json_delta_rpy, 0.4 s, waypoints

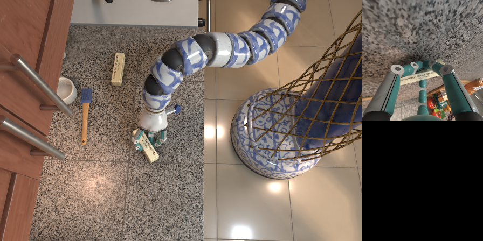R 709 324 22, 13 44 -89, -13 90 42, 22, tips 0 -9 147, 8 4 147, -34 20 146. Camera 602 582 967, 1 -34 -94, -100 -3 0

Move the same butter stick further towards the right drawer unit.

{"arm": {"position": {"x": 0.0, "y": -1.4, "z": 10.5}, "rotation": {"roll": -0.1, "pitch": 0.0, "yaw": 0.1}, "grip": 0.05, "thumb": {"thumb_x": 0.0, "thumb_y": 1.8, "thumb_z": -0.5}, "index": {"index_x": -1.7, "index_y": 0.6, "index_z": 0.0}, "middle": {"middle_x": 12.8, "middle_y": -7.5, "middle_z": -3.2}}}
